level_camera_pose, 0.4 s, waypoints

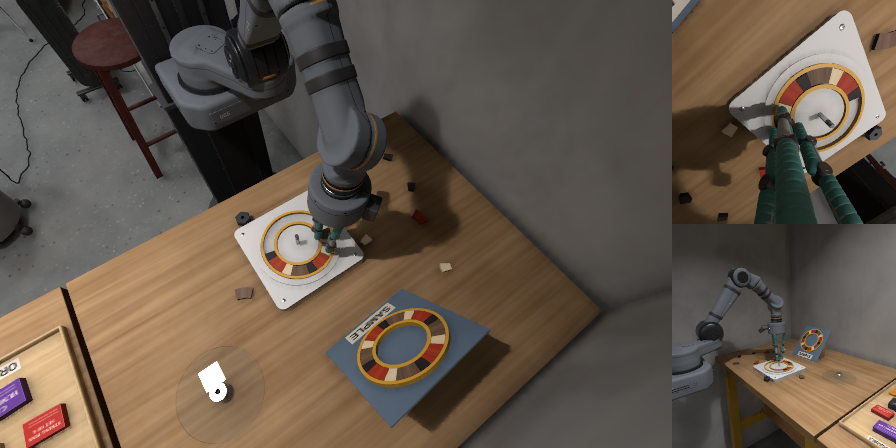R -4 634 295, -11 99 -2, -76 -9 -65, 26. Base. Camera 681, 2 89 46, 100 -2 0
R499658324489599498424491435026 B500500500

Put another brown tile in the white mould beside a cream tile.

R499660324490599498424491435022 B500499500
